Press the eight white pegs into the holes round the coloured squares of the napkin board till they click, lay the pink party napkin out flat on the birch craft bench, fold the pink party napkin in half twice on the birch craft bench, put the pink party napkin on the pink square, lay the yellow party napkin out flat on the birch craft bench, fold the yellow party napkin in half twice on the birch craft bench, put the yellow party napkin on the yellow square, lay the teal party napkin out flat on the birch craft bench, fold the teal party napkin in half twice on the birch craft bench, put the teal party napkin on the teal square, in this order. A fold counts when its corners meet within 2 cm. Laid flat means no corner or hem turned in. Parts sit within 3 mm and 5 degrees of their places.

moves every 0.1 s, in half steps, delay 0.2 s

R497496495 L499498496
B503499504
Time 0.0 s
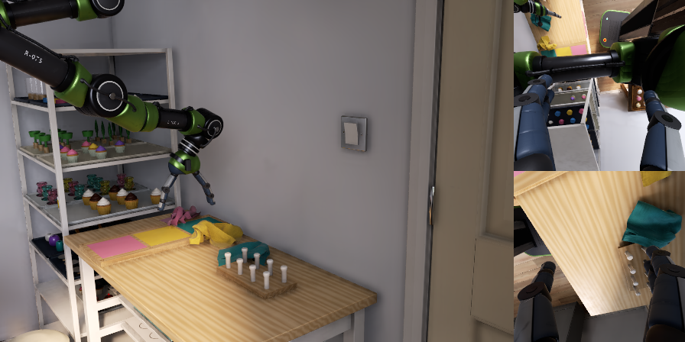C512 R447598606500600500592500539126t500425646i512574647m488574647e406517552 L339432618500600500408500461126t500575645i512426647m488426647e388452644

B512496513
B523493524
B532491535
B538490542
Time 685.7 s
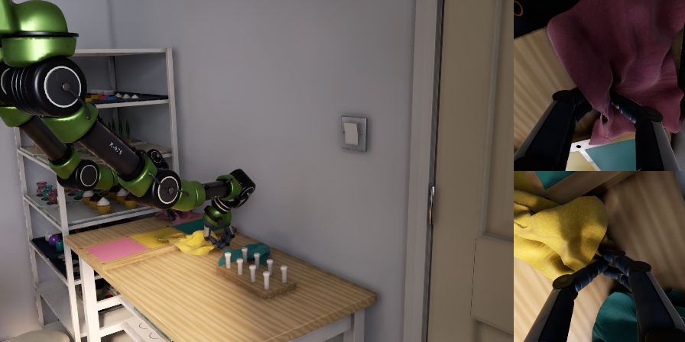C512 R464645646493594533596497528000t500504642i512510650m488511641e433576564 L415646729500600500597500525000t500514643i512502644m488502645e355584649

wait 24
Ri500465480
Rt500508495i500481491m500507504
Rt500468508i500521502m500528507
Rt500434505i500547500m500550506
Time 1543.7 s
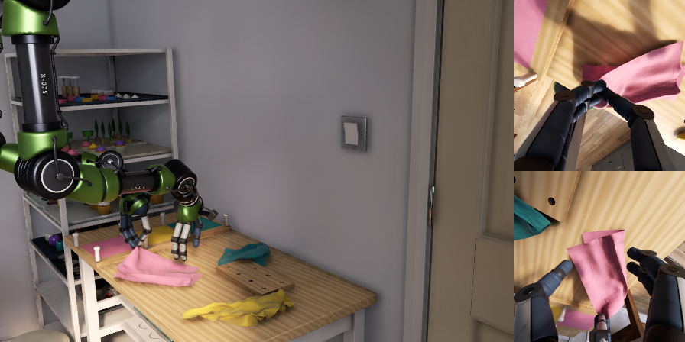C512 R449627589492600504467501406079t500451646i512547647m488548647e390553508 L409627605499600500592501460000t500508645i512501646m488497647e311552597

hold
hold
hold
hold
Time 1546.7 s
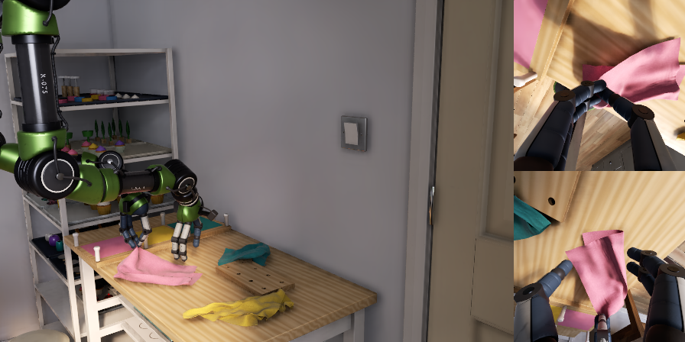C512 R449627589492600504467501406079t500451646i512547647m488548647e390553508 L409627605499600500592501460000t500508645i512501646m488497647e311552597

R497500504500492498500t500502500i500498500m500498500
R498504510500482498500t500510500i500489500m500490500
R497506516500472498500t500512500i500488500m500489500
R496508520501464496500t500512500i500488500m500488500
R496510522501460496500t500512500i500488500m500488500
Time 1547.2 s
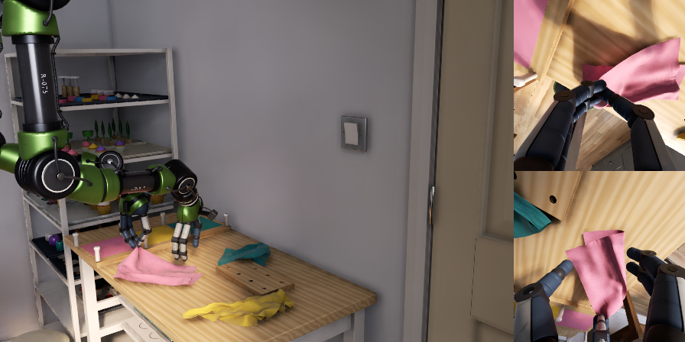C512 R449627589492600504471501404075t500454646i512545647m488545647e391553509 L409627605499600500592501460000t500508645i512501646m488497647e311552597

R495510524503458496500t500512500i500488500m500488500
R495510524503458496500t500512500i500488500m500488500
R495508524503458496500t500502499i500499499m500498499
R495508524501456496500t500510497i500492498m500492498
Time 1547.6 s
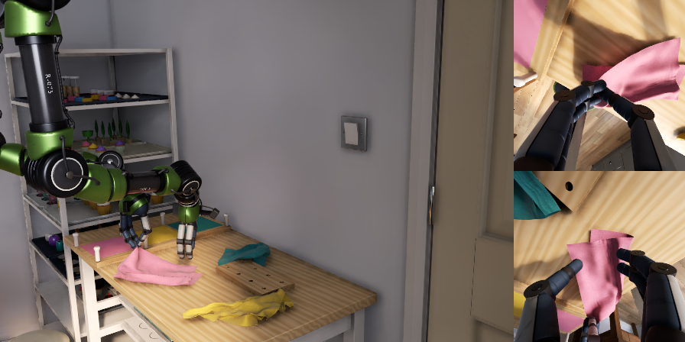C512 R449629593493600503492502400045t500469646i512530647m488531647e394553512 L409627605499600500592501460000t500507645i512501646m488497647e311552597

R496508522501456496500t500504500i500496500m500496500
R496508522501458496500
R498510520501458496500t500499501i500500501m500500501
R497516526501458496500t500513496i500490497m500490497
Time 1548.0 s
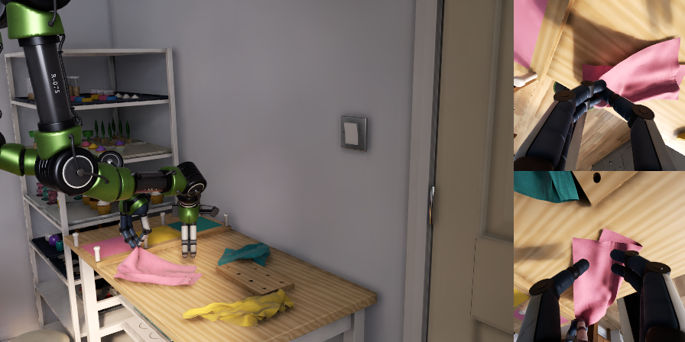C512 R448631597495600502517503402027t500478644i512522646m488523646e398553517 L409627605499600500592501460000t500507645i512501646m488496647e310552597

R496524532501458496500t500501500i500498500m500498500
R493530533501458496500t500508497i500493498m500493498
R494532531499458496500t500494502i500503501m500503501
R493528525499464496500i500503501
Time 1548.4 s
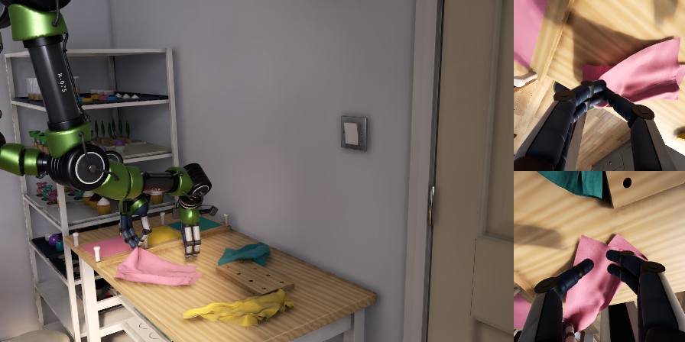C512 R448633601497600501541502409015t500485643i512517645m488517645e403552522 L409627605499600500592501460000t500507645i512501646m488497647e310552597

R494522519499472496500
R496512511500482498500
hold
R498500500
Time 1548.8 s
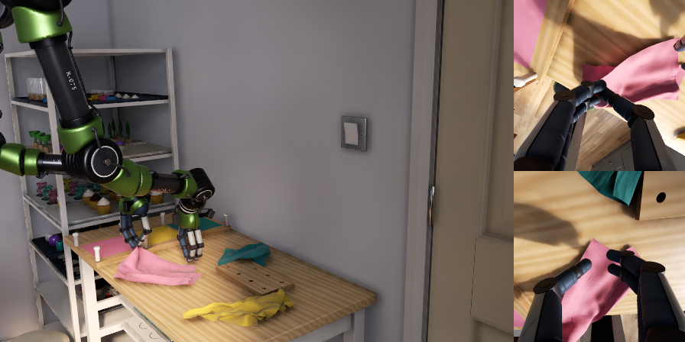C512 R447639606500600500560500420022t500480645i512519646m488519646e407550529 L409627605499600500592501460000t500507645i512501646m488496647e310552597

hold
hold
hold
hold
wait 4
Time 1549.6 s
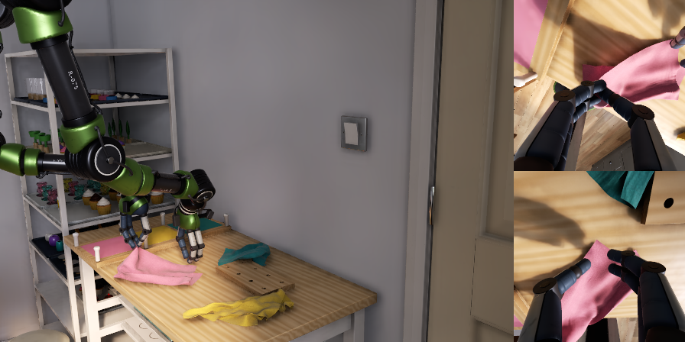C512 R447639607500600500563500422024t500479645i512520647m488520646e408550531 L409627605499600500592501460000t500507645i512501646m488497647e310552597

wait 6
R498500500
R498504500
R498508500
R498512500
R498512500
R498512500
R498512500
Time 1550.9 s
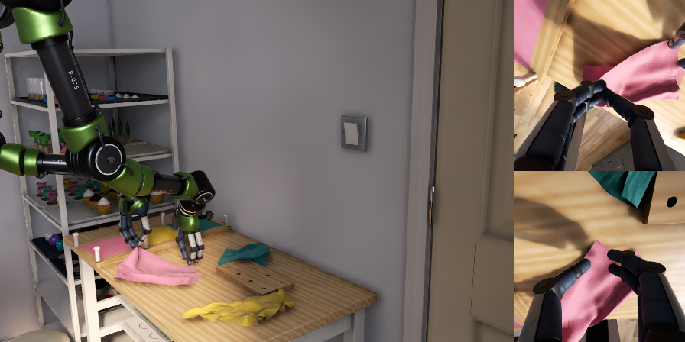C512 R447641607500600500563500422024t500479645i512520647m488520646e409550531 L409627605499600500592501460000t500507645i512501646m488497647e310552597

R498512500
R498514500
R498514500
R498512500498502500500
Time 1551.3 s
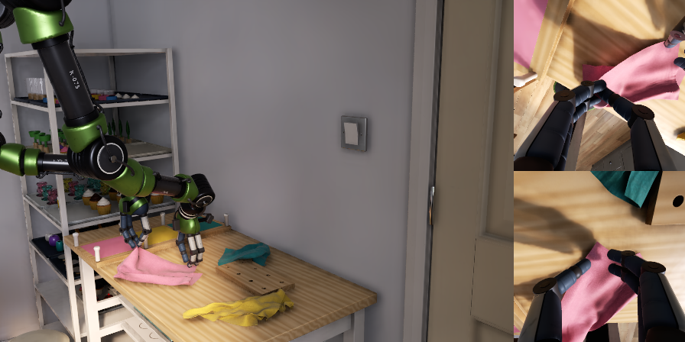C512 R447643607500600500563500422024t500479645i512520647m488520646e409549532 L409627605499600500592501460000t500507645i512501646m488497647e310552597

R498510498
R500508498
hold
hold
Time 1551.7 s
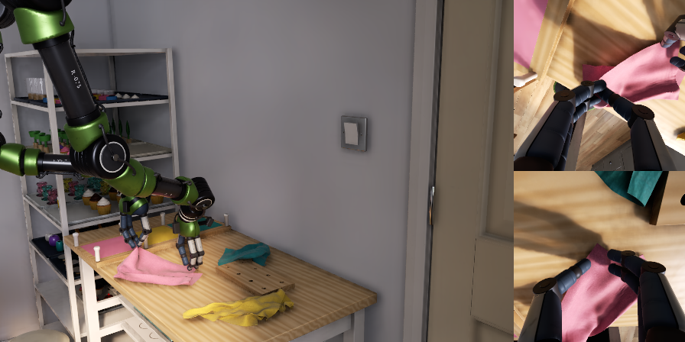C512 R446645607500600500562500422024t500479645i512520647m488520646e410549533 L409627605499600500592501460000t500507645i512501646m488497647e310552597

hold
hold
R498500500
R498502500
R498504500
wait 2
Rt500499501
hold
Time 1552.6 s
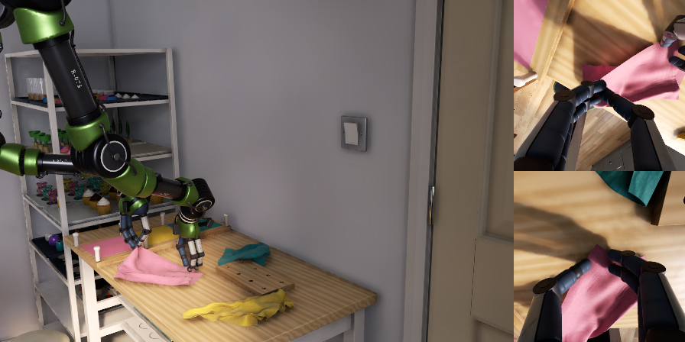C512 R446646607500600500562500422023t500480645i512520647m488520646e411549534 L409627605499600500592501460000t500507645i512501646m488497647e310552597

Rt500498501m500500501
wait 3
Rt500504500i500495500m500495500
hold
Rt500505500i500495500m500495500
Rt500504500i500495500m500495500
Rt500504500i500495500m500495500
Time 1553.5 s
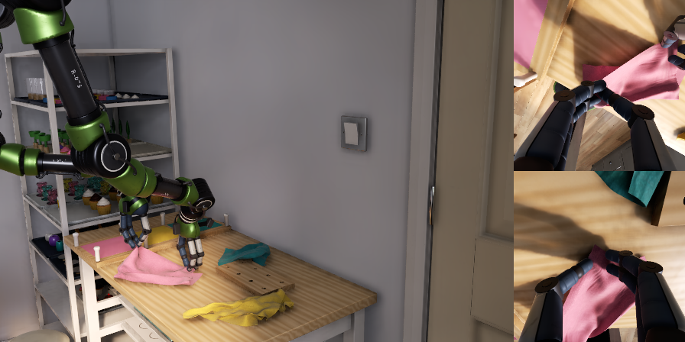C512 R447646607500600500562500422017t500482645i512516647m488516647e411549534 L409627605499600500592501460000t500507645i512501646m488497647e310552597

R499504496t500504500i500495500m500495500
Rt500504500i500495500m500495500
Rt500504500i500495500m500495500
Rt500504500i500495500m500495500
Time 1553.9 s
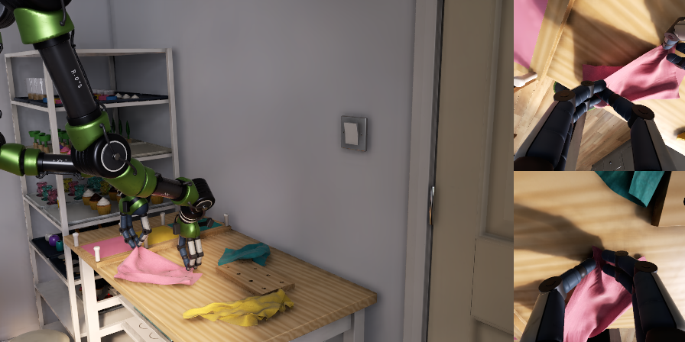C512 R447646607500600500562500422007t500487645i512511647m488511646e411549534 L409627605499600500592501460000t500507645i512501646m488496647e310552597

Rt500504500i500495500m500495500
Rt500504501i500495500m500495500
Rt500504501i500494500m500495500
Rt500499500m500495500
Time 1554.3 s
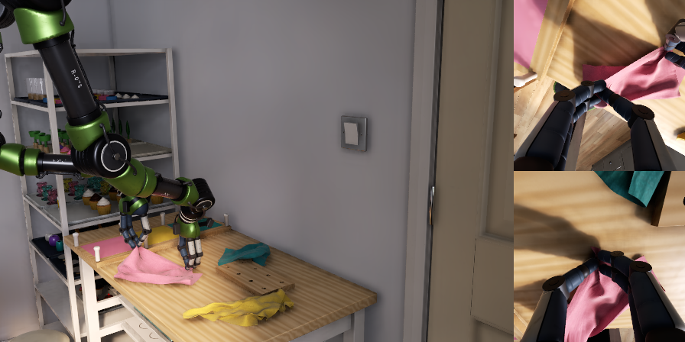C512 R447646607500600500562500422000t500491645i512506647m488506647e411549534 L409627605499600500592501460000t500507645i512501646m488496647e310552597

Rt500504498i500496498m500497499
Rt500507497i500494497m500495498
Rt500510497i500493497m500494497
Rt500509497
